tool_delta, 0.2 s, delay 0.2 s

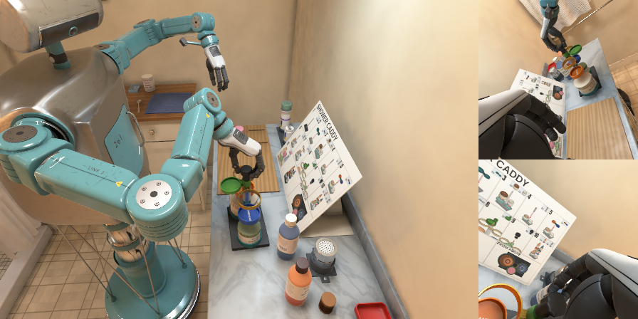R 7 525 570, -1 100 0, 96 1 -28, 27, tips 12 23 124, 23 66 126, 3 65 126. L -96 466 987, 0 100 1, -54 -1 84, 37, tips 15 -21 125, 21 -73 126, 4 -73 126. Base. Camera 787, -2 65 76, 100 3 0

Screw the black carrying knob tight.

R500498500500500417509t501495500i500507499m500506499 L500500500500500500501t500500500i500500500m500500500 B500500500
